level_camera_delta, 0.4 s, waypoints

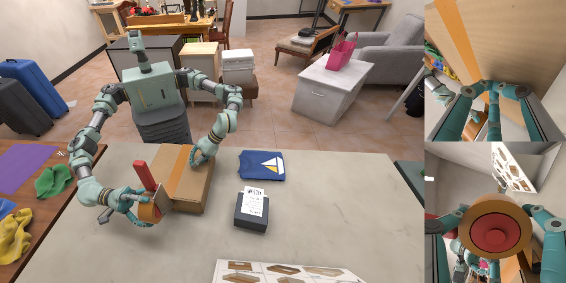R -241 581 293, 98 1 -19, 3 98 21, 100, tips 0 -59 147, 54 26 147, -48 27 147. L -124 646 509, -61 76 -19, 73 64 23, 0, tips 0 2 144, 4 -6 147, -5 -6 147. Base. Camera 1561, -5 71 70, 100 7 0

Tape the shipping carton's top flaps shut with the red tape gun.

R503491502504499499485t500532496i460488493m525465490 L498512499501500499539t500478484i467522468m532522469 B500500500
